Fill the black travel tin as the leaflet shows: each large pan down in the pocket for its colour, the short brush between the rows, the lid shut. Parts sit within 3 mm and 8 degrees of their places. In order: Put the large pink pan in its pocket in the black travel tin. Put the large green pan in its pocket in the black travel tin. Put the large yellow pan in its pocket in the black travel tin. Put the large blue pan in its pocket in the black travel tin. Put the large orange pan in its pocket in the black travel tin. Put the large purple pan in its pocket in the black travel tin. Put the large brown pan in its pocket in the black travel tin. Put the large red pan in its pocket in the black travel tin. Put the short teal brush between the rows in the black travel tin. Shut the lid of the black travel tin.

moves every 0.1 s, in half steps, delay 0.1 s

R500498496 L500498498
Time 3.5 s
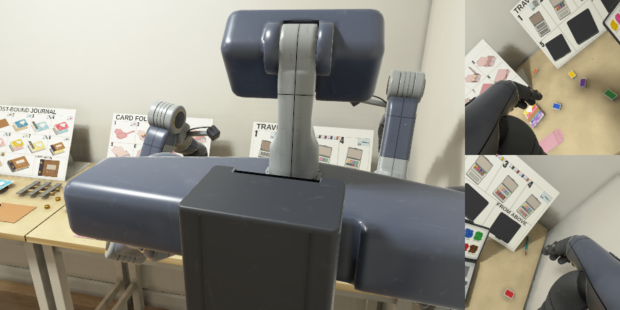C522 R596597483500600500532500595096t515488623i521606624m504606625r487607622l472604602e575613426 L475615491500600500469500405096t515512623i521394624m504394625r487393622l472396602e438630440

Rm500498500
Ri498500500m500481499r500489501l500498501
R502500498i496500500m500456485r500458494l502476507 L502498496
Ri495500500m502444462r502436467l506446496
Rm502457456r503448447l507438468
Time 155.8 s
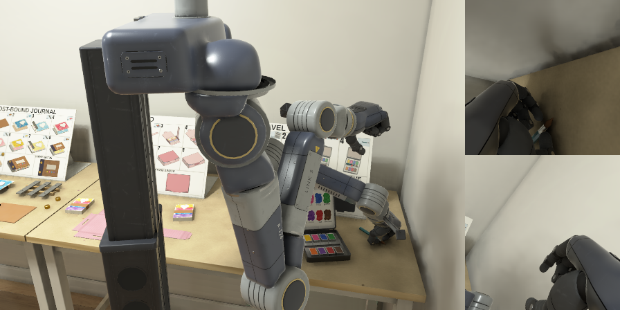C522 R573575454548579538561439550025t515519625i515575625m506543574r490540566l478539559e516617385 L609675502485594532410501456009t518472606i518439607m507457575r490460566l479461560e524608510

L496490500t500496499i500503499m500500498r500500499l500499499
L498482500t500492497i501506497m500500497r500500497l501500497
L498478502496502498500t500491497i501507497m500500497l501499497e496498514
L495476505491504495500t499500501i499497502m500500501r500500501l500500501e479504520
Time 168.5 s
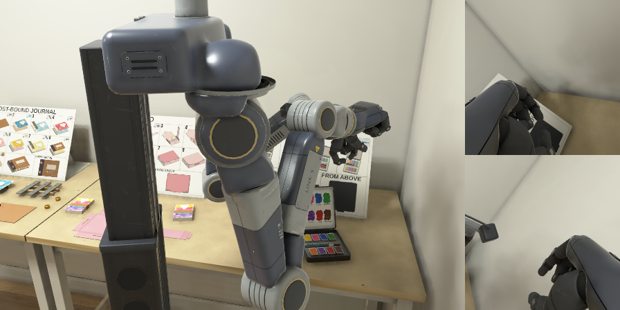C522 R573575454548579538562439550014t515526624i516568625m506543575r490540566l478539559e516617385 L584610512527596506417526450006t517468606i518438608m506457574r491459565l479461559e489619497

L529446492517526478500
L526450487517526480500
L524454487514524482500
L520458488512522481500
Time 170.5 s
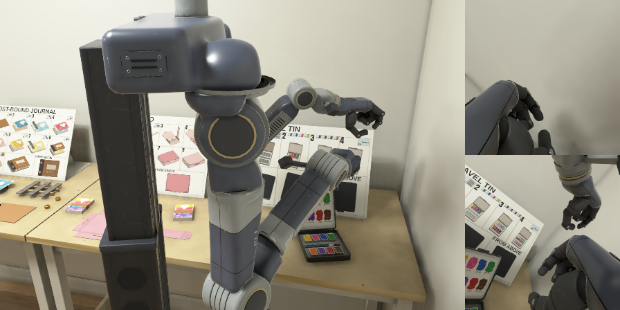C522 R565615482521585548533448579014t515526624i516568625m506543575r490540566l478539559e503619384 L595589509551585511417552483006t517468606i518438608m506457574r491459565l479461559e495617505

R494566584494464501500
R495560588492464503500
R497548590490464503500
R499536593486466502500
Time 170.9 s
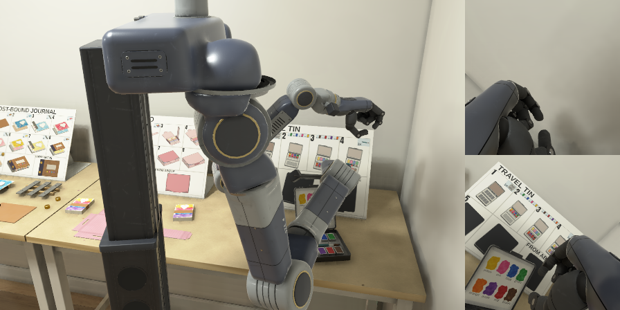C522 R564629501506589546511454588014t515526624i516568625m506543575r490540566l478539559e525614389 L595589509551585511417552483006t517468606i518438608m506457574r491459565l479461559e495617505

R497518586482472502500
R492502580480478501500
R489500569482484500500
R489502557488490499500
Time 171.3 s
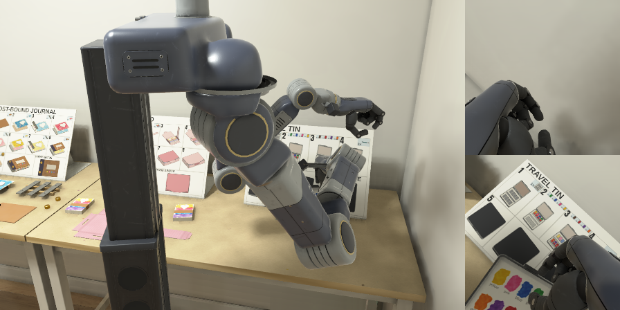C522 R563633519498595533496467594014t515526624i516568625m506543575r490540566l478539559e542602405 L595589509551585511417552483006t517468606i518438608m506457574r491459565l479461559e495617505

R489506537494496497500
R493506521
R495504507500500500500
hold
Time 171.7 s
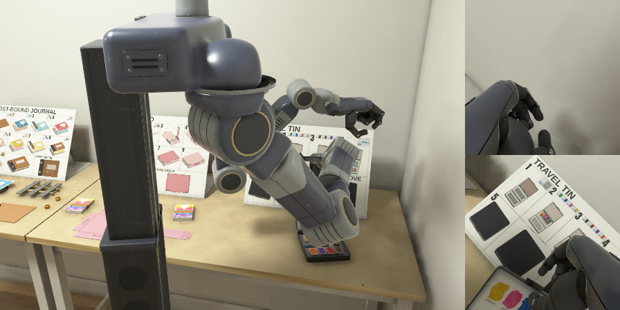C522 R561635524498596530494470595014t515526624i516568625m506543575r490540566l478539559e544599411 L595589509551585511417552483006t517468606i518438608m506457574r491459565l479461559e495618505

R498498498
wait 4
L499498496
hold
hold
L496498498
hold
R498504500
R498512502
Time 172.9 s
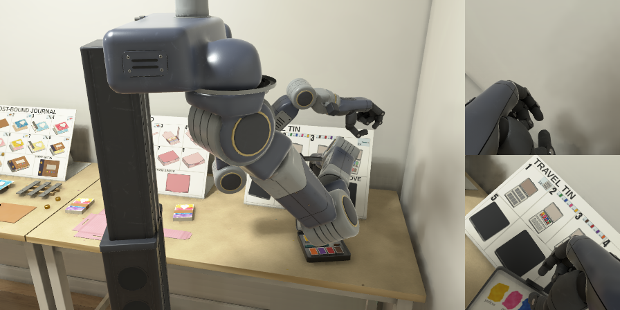C522 R561635524498595530494470595014t515526624i516568625m506543575r490540566l478539559e543599411 L595589509551585510417553483006t517468606i518438608m506457574r491459565l479461559e495617505

R498522498
R498534488
R500522470
R504492448e499518456
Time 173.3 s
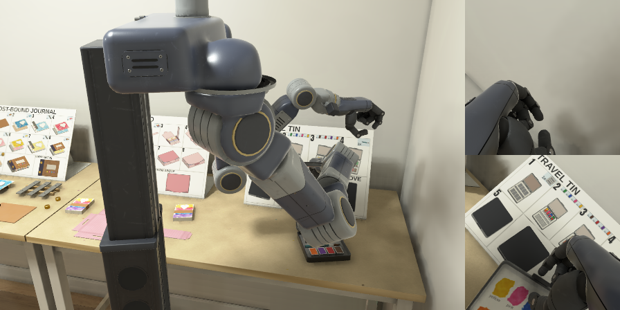C522 R561641523498596529494471595014t515526624i516568625m506543575r490540566l478539559e542601409 L595589509551585510417552483006t517468606i518438608m506457574r491459565l479461559e495618505

R505474428e498522437
R503474410502500500500
R502490402506500501500
R502512403512498501500
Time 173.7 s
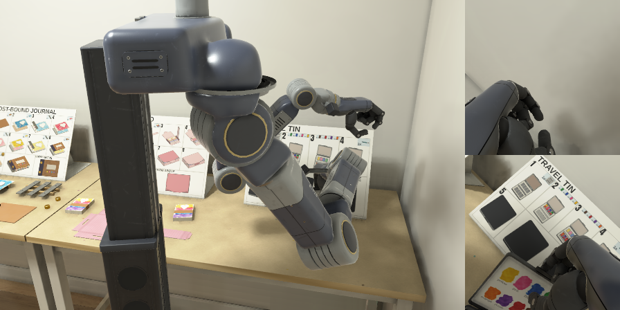C522 R563636507499595531494468595014t515526624i516568625m506543575r490540566l478539559e537608394 L595589508551585510417552483006t517468606i518438608m506457574r491459565l479461559e495618505

R501534413516498502500
R501552426516500502500
R501562440514500502500
R500564454514500502500
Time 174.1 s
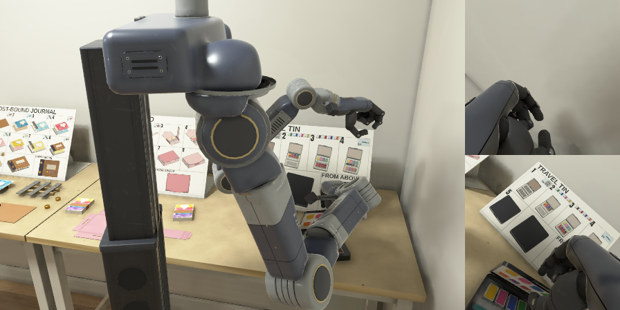C522 R564645489498591542494458590014t515526624i516568625m506543575r490540566l478539559e521616384 L595589508551585510417553483006t517468606i518438608m506457574r491459565l479461559e495618505

R500558464514500500500
R501552474514500500500
R500542480512500501500
R500534486512498501500
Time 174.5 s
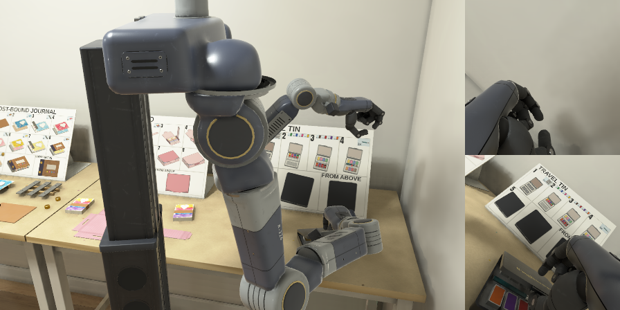C522 R564657482497585552495448585014t515526624i516568625m506543575r490540566l478539559e514617383 L595589508551585511417552483006t517468606i518438608m506457574r491459565l479461559e495618505

R501524490510498499500
R500516496506500499500
R499510494504500500500
R498508486
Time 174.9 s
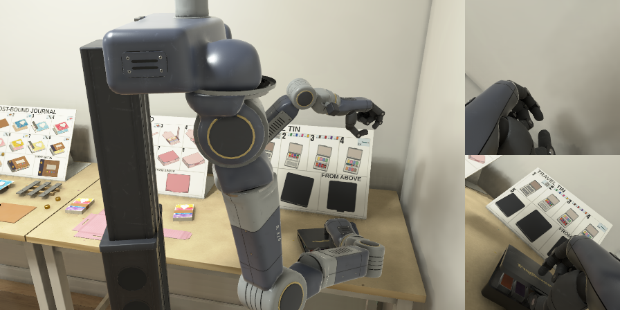C522 R565662481497582558494442582014t515526624i516568625m506543575r490540566l478539559e515617384 L595589508551585511417552483006t517468606i518438608m506457574r491459565l479461559e495618505

R498508482
R500510482
R500512484
R500514486
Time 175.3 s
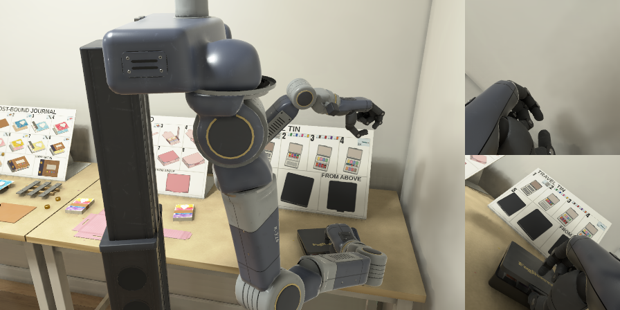C522 R565664477496581558494442581014t515526624i516568625m506543575r490540566l478539559e513618383 L595589508551585511417553483006t517468606i518438608m506457574r491459565l479461559e495618505

R499512490
hold
hold
hold
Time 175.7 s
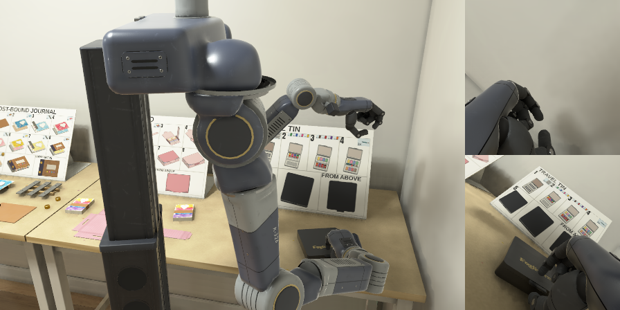C522 R565666476496581558494442581014t515526624i516568625m506543575r490540566l478539559e513618383 L595589508551585511417552483006t517468606i518438608m506457574r491459565l479461559e495618505

R499488496t500491500i499509500
R499474494t500483500i499516500
R499458494498500500500
R497444492494500499500i500509500
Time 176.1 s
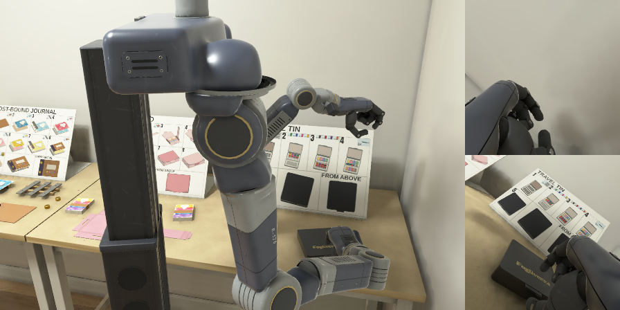C522 R565661475496582557494442582034t515513624i515581625m506543575r490540566l478539559e511618383 L595589508551585511417552483006t517468606i518438608m506457574r491459565l479461559e495618505

R498430482484500498500
R499420472476500499500
R500422466474500499500
R500430468474500499500e518496488
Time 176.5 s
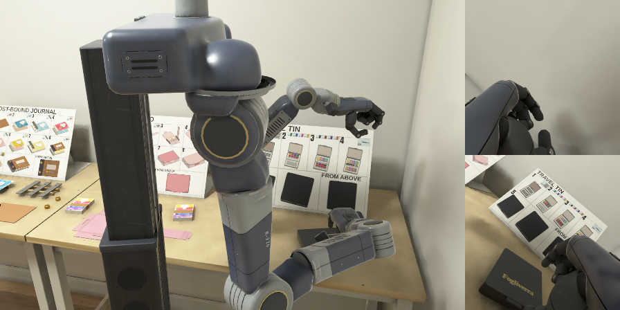C522 R565645469498590544494456590040t515509624i515584625m506543575r490540566l478539559e509618382 L595589508551585511417553483006t517468606i518438608m506457574r491459565l479461559e495618505

R501442472480500500500e524494487
R501454478488500501500
R498468488
R499478492498500500500
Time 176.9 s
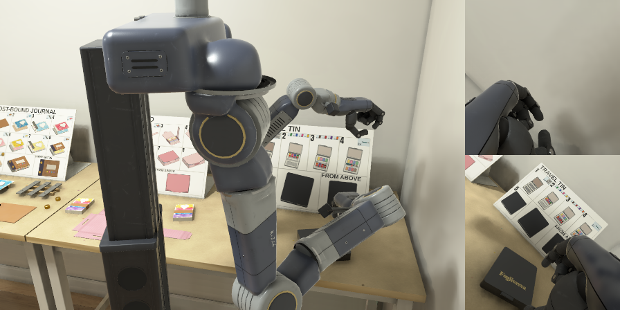C522 R566635464498594534494465594040t515509624i515584625m506543575r490540566l478539559e512617380 L595589508551585511416552483006t517468606i518438608m506457574r491459565l479461559e495617505

R499488496
hold
hold
hold
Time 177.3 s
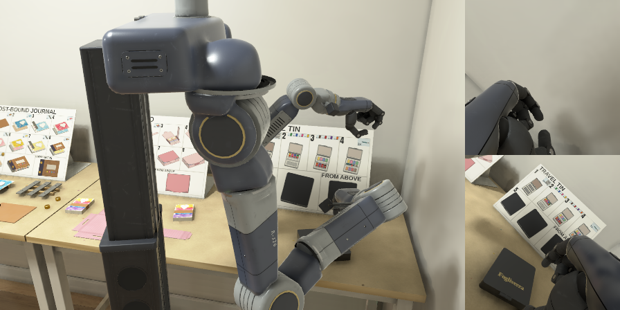C522 R566634464498594534494466594040t515509624i515584625m506543575r490540566l478539559e513617380 L595589508551585511417552483006t517468606i518438608m506457574r491459565l479461559e495617505

hold
R498500500
hold
hold
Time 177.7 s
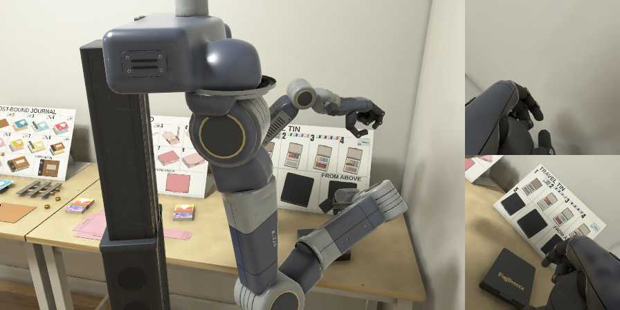C522 R566634464498594534494466594040t515509624i515584625m506543575r490540566l478539559e513617380 L595589508551585511417552483006t517468606i518438608m506457574r491459565l479461559e495617505

hold
hold
hold
hold
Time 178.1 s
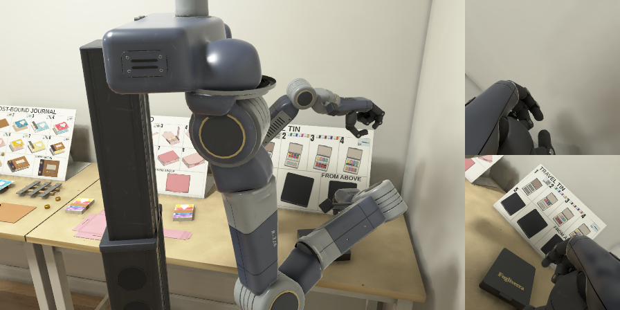C522 R566634464498594534494466594040t515509624i515584625m506543575r490540566l478539559e513617380 L595589508551585511417552483006t517468606i518438608m506457574r491459565l479461559e495617505

done
